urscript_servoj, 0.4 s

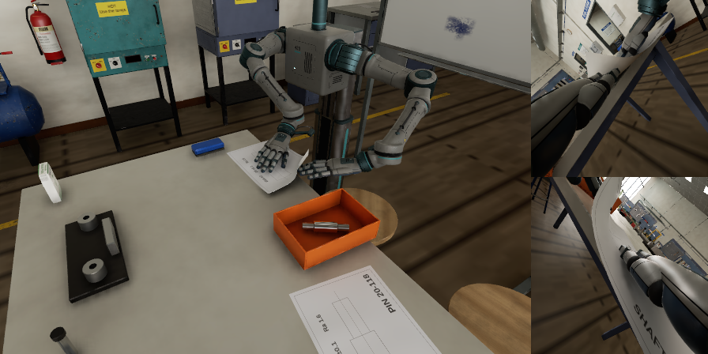R joints 92 -19 64 73 18 66 -105, 512 291 835, 32 7 -94, 83 46 32, 26, tips 56 104 74, 27 140 92, 4 150 97, -17 142 93, -40 120 81. L joints 112 103 52 85 -14 -65 -73, 454 481 856, 28 -23 -93, -65 67 -36, 25, tips 56 -104 74, 27 -140 92, 5 -149 97, -18 -142 92, -39 -120 81. Torso joints 773. Camera 1102 1032 1492, -48 -65 -59, -80 60 -2
servoj([1.6050, -0.3313, 1.1097, 1.2665, 0.3203, 1.1534, -1.8302]) # right
rq_move(184) # right
set_thumb([0.056, 0.104, 0.074]) # right
set_index([0.027, 0.140, 0.092]) # right
set_middle([0.004, 0.150, 0.097]) # right
set_ring([-0.017, 0.142, 0.093]) # right
set_little([-0.040, 0.120, 0.081]) # right
servoj([1.9601, 1.7892, 0.9089, 1.4909, -0.2430, -1.1279, -1.2753]) # left
rq_move(185) # left
set_thumb([0.056, -0.104, 0.074]) # left
set_index([0.027, -0.140, 0.092]) # left
set_middle([0.005, -0.149, 0.097]) # left
set_ring([-0.018, -0.142, 0.092]) # left
set_little([-0.039, -0.120, 0.081]) # left
set_torso([0.773])

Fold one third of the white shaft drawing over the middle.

servoj([1.5952, -0.3353, 1.1130, 1.2477, 0.3552, 1.1422, -1.8602]) # right
rq_move(225) # right
set_index([0.027, 0.134, 0.098]) # right
set_middle([0.004, 0.146, 0.101]) # right
set_ring([-0.018, 0.141, 0.093]) # right
servoj([1.9744, 1.6104, 0.7898, 1.3729, -0.0721, -1.0355, -1.4056]) # left
rq_move(184) # left
set_index([0.026, -0.140, 0.092]) # left
set_middle([0.004, -0.149, 0.097]) # left
set_ring([-0.018, -0.143, 0.092]) # left
set_little([-0.040, -0.120, 0.081]) # left
